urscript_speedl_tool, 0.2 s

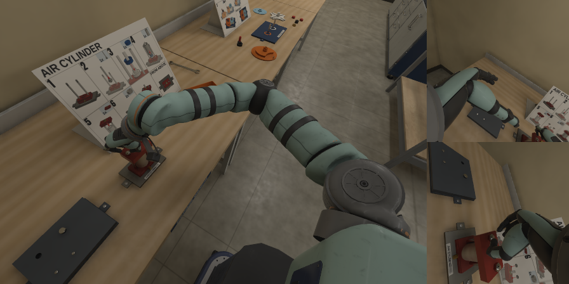R -196 467 290, -2 98 20, -100 0 -8, 10, tips 14 23 91, 14 56 92, 6 36 62. L -265 243 0, -7 43 90, 94 -28 20, 81, tips 13 10 103, 18 -89 104, 3 -89 105. Base. Camera 596, 8 81 58, 100 -10 0

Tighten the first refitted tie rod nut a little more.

speedl(in_tool([0.007, 0.001, 0.045, -0.08, 0.00, -0.44]), a=5) # right
rq_move(225) # right
set_thumb([0.000, 0.000, 0.000]) # right
set_index([0.000, -0.007, 0.000]) # right
set_middle([0.000, 0.000, 0.000]) # right
speedl(in_tool([0.001, 0.001, 0.001, 0.00, 0.00, 0.00]), a=5) # left
rq_move(0) # left
set_thumb([0.000, 0.000, 0.000]) # left
set_index([0.000, 0.000, 0.000]) # left
set_middle([0.000, 0.000, 0.000]) # left
set_base([0.000, 0.000, 0.00])
